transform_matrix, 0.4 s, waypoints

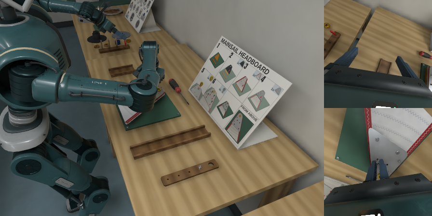R 468 -46 910, -1 0 -100, -68 74 1, 10. L 446 365 1030, 70 11 -71, 15 -99 0, 110. Base. Camera 168 -885 1541, 30 71 -63, 92 -39 0
right matrix: -0.738 -0.675 -0.005 0.468 -0.675 0.738 0.004 -0.046 0.001 0.006 -1.000 0.910; gripper: 0.010
left matrix: 0.702 0.152 0.696 0.446 0.109 -0.988 0.106 0.365 0.704 0.002 -0.710 1.030; gripper: 0.110
base: 0.000 0.000 0.000

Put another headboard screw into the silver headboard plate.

right matrix: -0.738 -0.675 -0.006 0.469 -0.675 0.738 0.004 -0.046 0.001 0.007 -1.000 0.905; gripper: 0.000
left matrix: 0.702 0.152 0.696 0.445 0.109 -0.988 0.105 0.365 0.704 0.002 -0.710 1.030
base: 0.000 0.000 -0.001
